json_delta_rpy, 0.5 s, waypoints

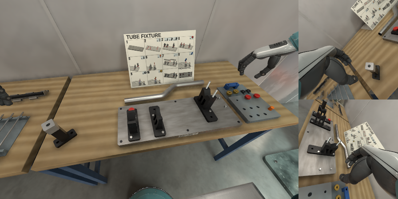R 479 -504 1052, 0 1 -100, 61 79 1, 39, tips 15 20 124, 21 74 125, 4 74 125. L 396 360 1098, 0 0 -100, -98 17 0, 47, tips 15 -16 125, 24 -77 126, 6 -78 125. Base. Camera 155 -13 1337, 66 -11 -75, -17 -99 0

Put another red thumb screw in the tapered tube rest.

{"right": {"position": {"x": 0.0, "y": -96.7, "z": -74.9}, "rotation": {"roll": -0.6, "pitch": -0.3, "yaw": -15.2}, "grip": 0.42, "thumb": {"thumb_x": 0.1, "thumb_y": -0.2, "thumb_z": 0.0}, "index": {"index_x": 0.6, "index_y": 0.2, "index_z": 0.1}, "middle": {"middle_x": 0.0, "middle_y": 0.1, "middle_z": 0.0}}, "left": {"position": {"x": 0.0, "y": 0.0, "z": 0.2}, "thumb": {"thumb_x": 0.2, "thumb_y": 0.8, "thumb_z": 0.0}, "index": {"index_x": 0.0, "index_y": -0.1, "index_z": 0.0}, "middle": {"middle_x": 0.0, "middle_y": -0.1, "middle_z": 0.0}}, "base": {"forward": 0.0, "left": -0.2, "turn_left": 0.0}}
